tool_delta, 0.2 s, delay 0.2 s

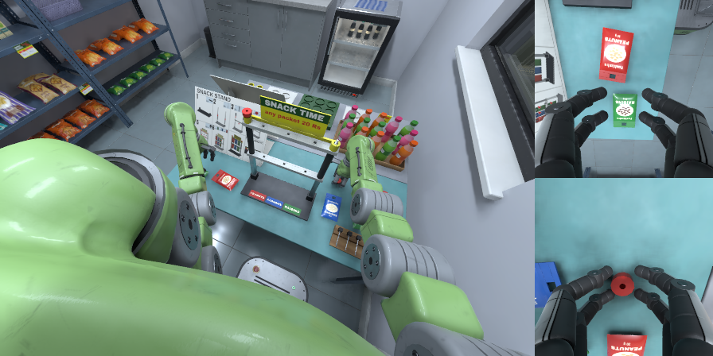R 355 774 451, 0 100 0, 40 0 92, 28, tips 19 -22 147, 18 22 146, -18 22 147, -18 -22 147. L -275 634 456, 0 100 0, -40 0 -92, 45, tips 18 31 146, 18 -30 146, -18 -30 146, -18 30 146. Base. Camera 791, 0 86 51, 100 0 0

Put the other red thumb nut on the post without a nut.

R499497501500500500491t500505500i500496500m500495500r500505500 L500500500500500500499t500500500i500500500m500500500r500499500 B500500500
